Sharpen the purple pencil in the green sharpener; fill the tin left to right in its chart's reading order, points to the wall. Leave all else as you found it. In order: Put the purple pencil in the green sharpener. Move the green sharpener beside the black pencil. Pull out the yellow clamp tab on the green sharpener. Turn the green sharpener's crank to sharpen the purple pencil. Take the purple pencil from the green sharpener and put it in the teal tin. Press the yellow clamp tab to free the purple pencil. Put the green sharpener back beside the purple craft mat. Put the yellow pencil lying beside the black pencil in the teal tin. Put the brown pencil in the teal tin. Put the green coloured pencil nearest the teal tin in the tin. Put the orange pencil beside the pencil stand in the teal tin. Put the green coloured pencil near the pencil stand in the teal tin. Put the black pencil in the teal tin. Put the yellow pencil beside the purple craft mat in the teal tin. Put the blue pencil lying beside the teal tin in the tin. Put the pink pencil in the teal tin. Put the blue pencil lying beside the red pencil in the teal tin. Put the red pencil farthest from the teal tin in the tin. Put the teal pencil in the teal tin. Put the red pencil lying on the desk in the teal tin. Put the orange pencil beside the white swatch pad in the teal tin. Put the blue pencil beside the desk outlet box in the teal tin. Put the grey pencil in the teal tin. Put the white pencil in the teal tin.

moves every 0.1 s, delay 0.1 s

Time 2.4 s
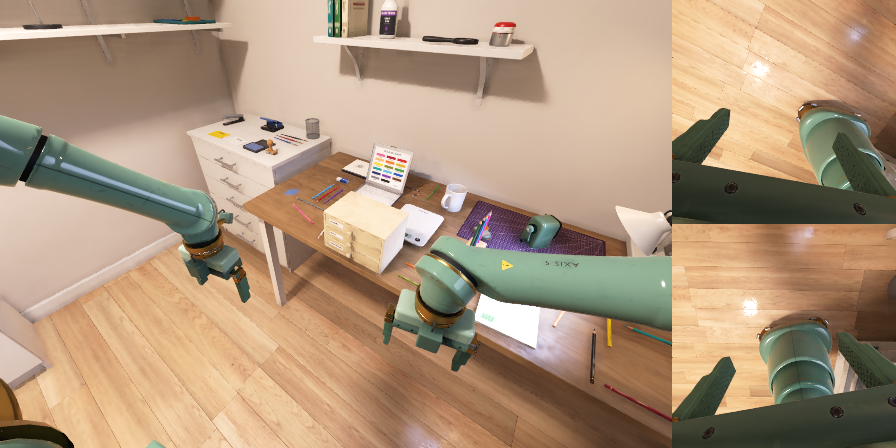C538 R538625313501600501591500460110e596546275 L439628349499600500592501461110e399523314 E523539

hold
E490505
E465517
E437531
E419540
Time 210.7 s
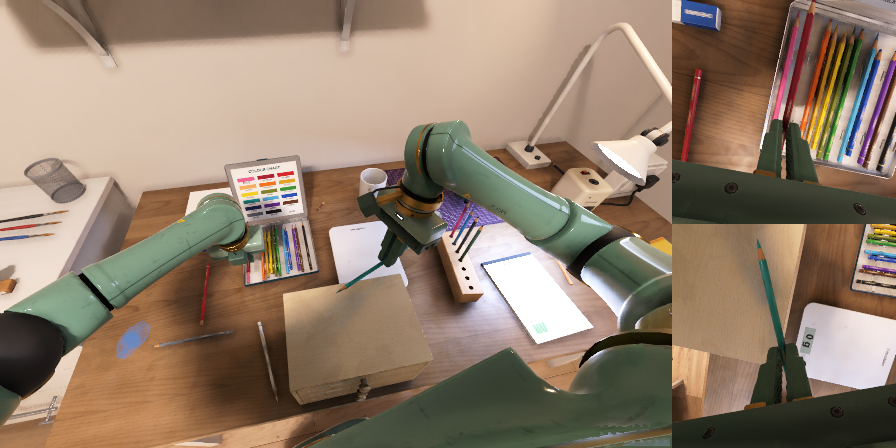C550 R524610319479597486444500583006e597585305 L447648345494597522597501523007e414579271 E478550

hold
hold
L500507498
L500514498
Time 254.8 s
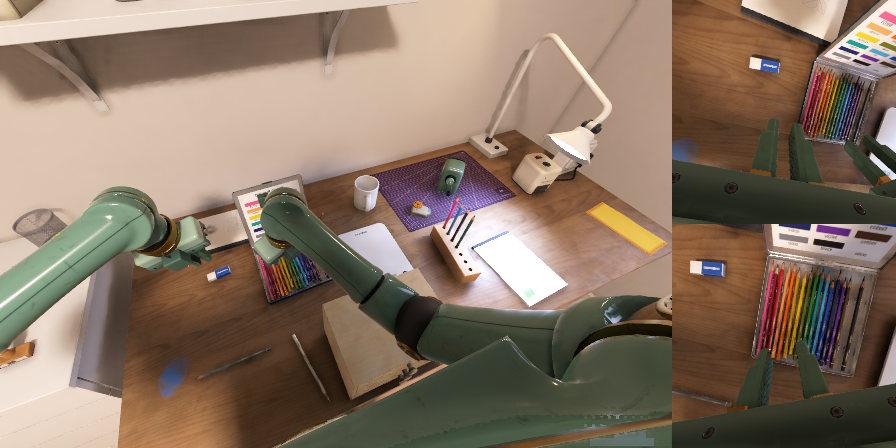C550 R465643339476595521564499577026e535609288 L429627332508595529589481540013e390579252 E478550

R478500444501463505500
R478502444501463505500
R478507444500463505500
R480513444499465505500
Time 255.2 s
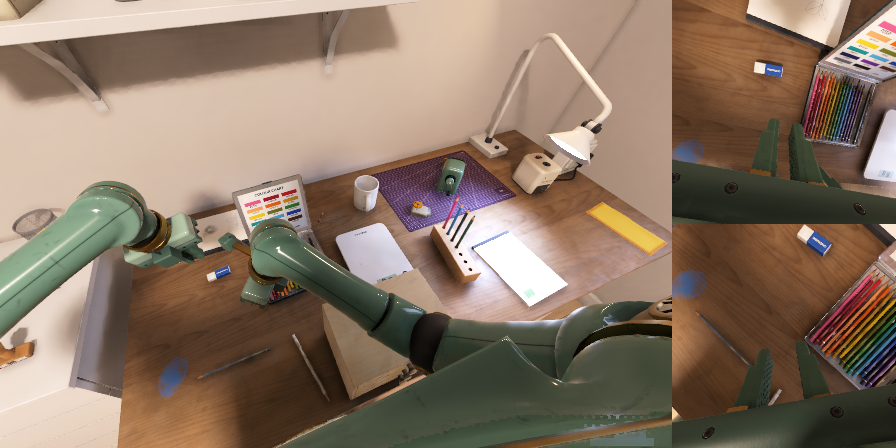C550 R456643316461592507514499599026e539612283 L427625332507595529589481540013e389578252 E478550

R483522450499470505500
R487531459498476504500
R493535475498484502500
R498533490499492501500
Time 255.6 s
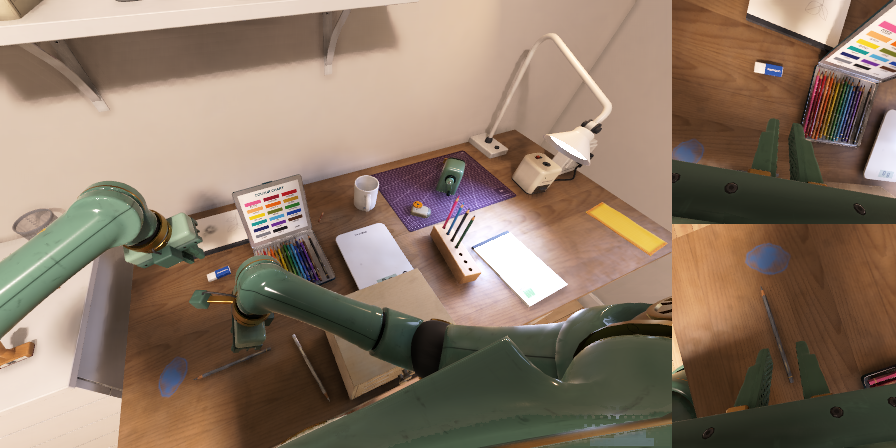C550 R448652295457589487470500595026e540613281 L427625332507595529589481540013e389578252 E478550

R501521498500497501500
hold
hold
hold
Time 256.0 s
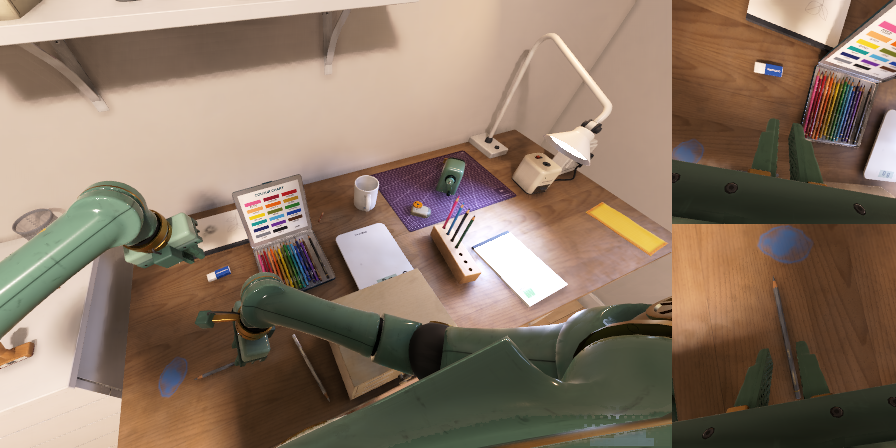C550 R448662292457589483463500593026e540613280 L427625332507595529589481540013e389578252 E478550

R498512499
R497524499
R497525500
R498522500
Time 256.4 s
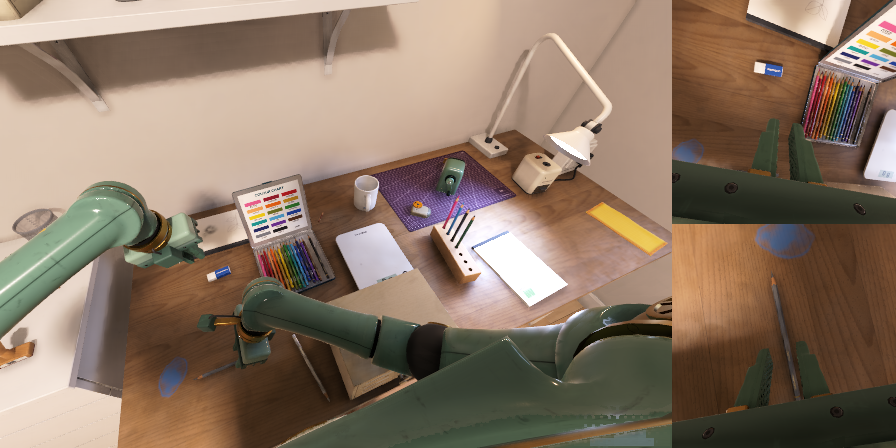C550 R447667292457589483463500593026e539613280 L427625332507595529589481540013e389578252 E478550

R499514499
R500506499
hold
hold
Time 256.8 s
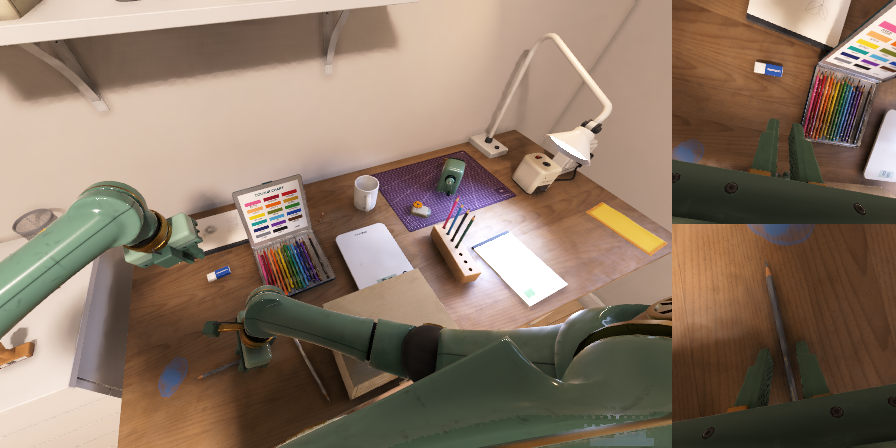C550 R447674292457589483463500593026e537613279 L427625332507595529589481540013e389578252 E478550

R501499500500500500474
hold
R500500500
hold
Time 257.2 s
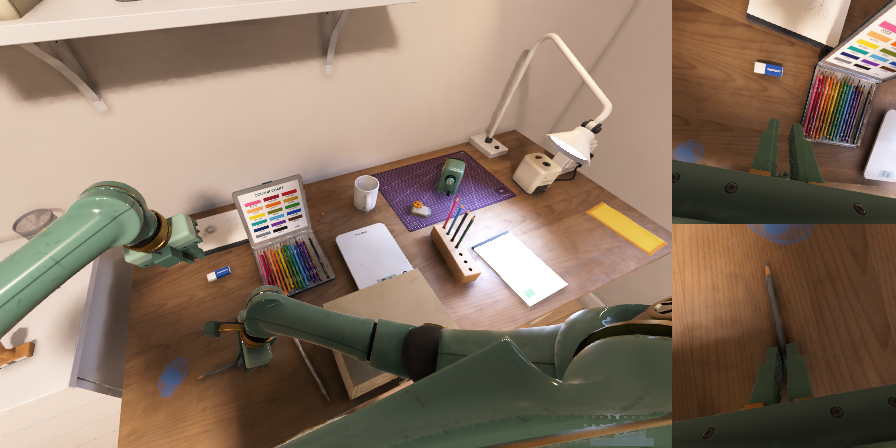C550 R447674292457589483463500593006e537613279 L427625332507595529589481540013e389578252 E478550

hold
hold
R500481500500502500500
R500462502500505500500
R503452508500512500500
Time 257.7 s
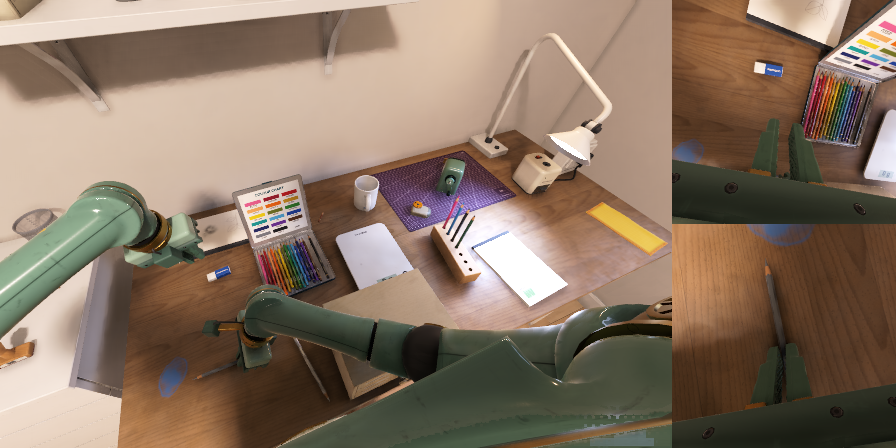C550 R447671292457589484464500593006e538613279 L428625332507595529589481540013e389578252 E478550

R508449518500519500500
R516454531500524500500
R522464542499528500500e508502499
R527477548499530500500
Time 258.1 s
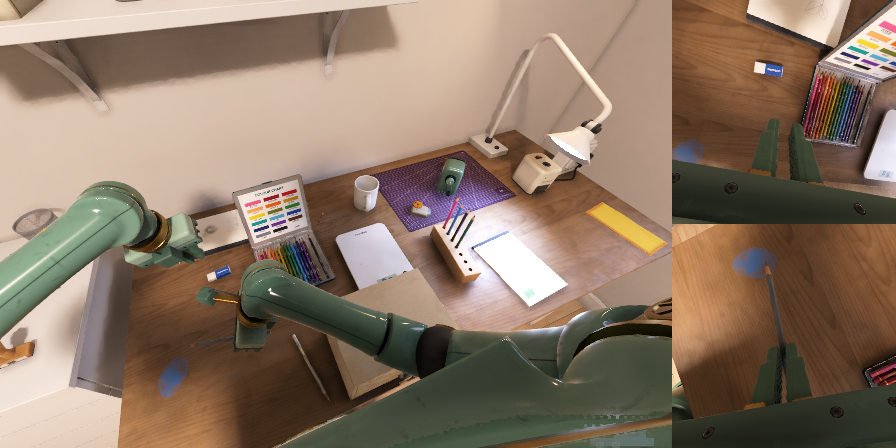C550 R450650300454589496489499599006e542614279 L427625332507595529589481540013e389578252 E478550

R531487550500532499500
R532493552501533499500
R532497553501533500500
R533499553501533500500
